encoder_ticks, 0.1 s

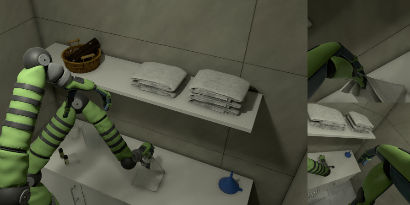R joints -84 26 -30 44 -29 105 41, 355 69 755, 0 0 -100, 100 0 0, 118, tips 15 -28 141, 23 110 144, 6 110 144. L joints 7 39 14 119 -123 74 141, 669 316 146, 32 33 -89, -64 -62 -46, 5, tips 15 -28 146, 23 -47 144, 6 -48 144. Torso joints 529. Camera 307 -749 1414, 27 74 -62, 94 -34 0
1090,2345,1706,2545,1716,3238,2514,118,15,-28,141,23,110,144,6,110,144,2127,2496,2211,3400,654,2886,3649,5,15,-28,146,23,-47,144,6,-48,144,529

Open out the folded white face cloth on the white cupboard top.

1091,2345,1706,2545,1716,3239,2513,118,15,-28,141,23,110,144,6,110,144,2181,2493,2207,3297,692,2746,3541,0,16,-45,145,21,-38,140,6,-43,142,529
